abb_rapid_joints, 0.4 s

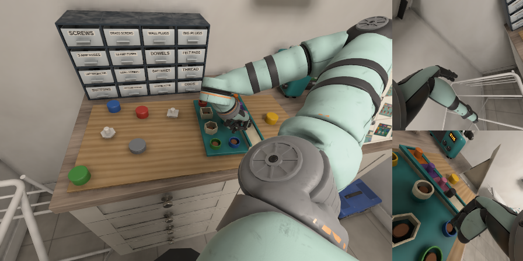R joints 61 117 -78 137 -139 118 -55, 226 -487 74, 1 -1 -100, -60 -80 0, 0, tips 17 37 67, 15 39 104, 5 37 63. L joints 115 75 -69 105 125 -108 91, 480 202 369, 0 0 -100, -100 0 0, 81, tips 13 10 103, 18 -89 104, 3 -90 105. Torso joints 271. Base. Head -52 42. Camera 93 -66 491, 39 -58 -71, -78 -62 8
T_ROB_R: MoveAbsJ [61.3,116.5,-78.4,136.6,-139.1,118.2,-54.9], vmax, fine, tool0;
T_ROB_R: g_MoveTo 0.0;
T_ROB_R: Set_thumb [17.5,37.2,67.3];
T_ROB_R: Set_index [14.9,39.1,104.3];
T_ROB_R: Set_middle [5.2,36.5,62.8];
T_ROB_L: MoveAbsJ [115.1,75.4,-68.5,104.8,125.4,-107.9,91.0], vmax, fine, tool0;
T_ROB_L: g_MoveTo 80.6;
T_ROB_L: Set_thumb [12.7,10.3,103.3];
T_ROB_L: Set_index [17.8,-89.0,104.3];
T_ROB_L: Set_middle [3.4,-89.5,105.2];
Set_torso [271.2];
Set_base [0.0,0.0,0.0];
Set_head [-51.5,42.3];

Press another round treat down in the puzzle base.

T_ROB_R: MoveAbsJ [58.9,114.1,-80.8,137.8,-139.1,114.8,-47.9], vmax, fine, tool0;
T_ROB_R: Set_thumb [17.5,37.5,67.4];
T_ROB_R: Set_index [14.9,39.3,104.0];
T_ROB_R: Set_middle [5.2,35.9,62.6];
T_ROB_L: MoveAbsJ [115.1,75.5,-68.5,104.9,125.4,-107.9,91.0], vmax, fine, tool0;
Set_head [-51.4,42.2];
